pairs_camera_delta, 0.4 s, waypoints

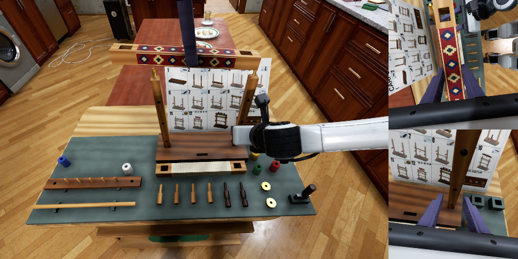R 158 4 601, -3 -7 100, 100 -2 3, 48. L -6 -165 399, 11 70 71, 3 71 -71, 39. Base. Head 0 49. Camera 613, 0 -66 -75

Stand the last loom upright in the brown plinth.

R: position x=-1 y=+26 z=-28 rotation rx=-6.2 ry=+0.2 rz=+22.7 | L: position x=+42 y=-13 z=+31 rotation rx=+3.6 ry=+2.1 rz=-2.2 grip=-11 | base forward=+0 left=+0 turn_left=+0.0
